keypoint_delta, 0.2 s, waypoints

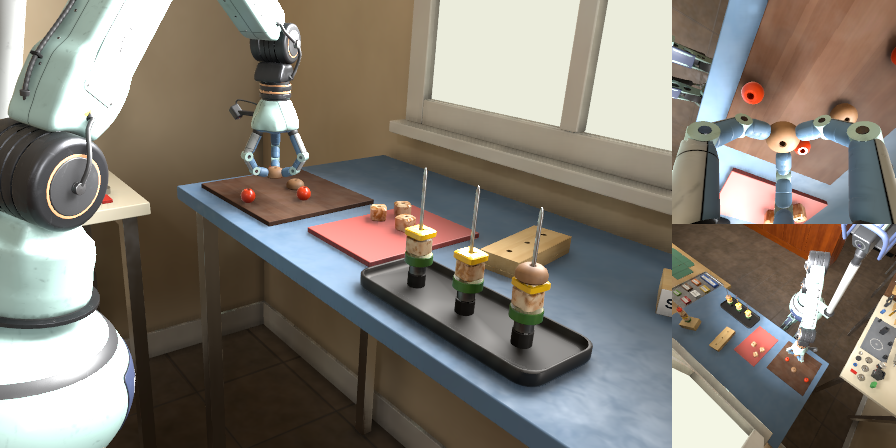R -109 343 1188, 0 100 0, 82 0 57, 30, tips 0 -24 132, 19 11 132, -20 11 132. Base. Camera 405, 1 35 94, 100 -3 0

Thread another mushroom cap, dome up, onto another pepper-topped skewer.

R529479459511500507487500490t500503498i495497497m506497497
